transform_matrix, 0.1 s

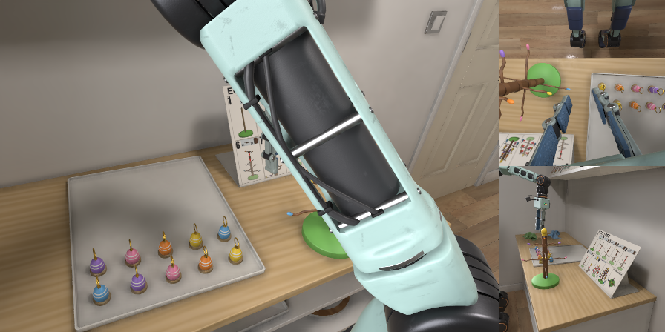R 422 -65 1045, -13 -5 -99, -27 96 -1, 44. Base. Camera -60 279 1424, 72 -41 -57, -45 -89 7
matrix: -0.954 -0.269 -0.130 0.422 -0.265 0.963 -0.049 -0.065 0.139 -0.012 -0.990 1.045; gripper: 0.044
base: 0.000 0.000 0.000

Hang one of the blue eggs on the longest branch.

matrix: -0.896 -0.415 -0.159 0.424 -0.407 0.910 -0.077 -0.015 0.176 -0.004 -0.984 1.024
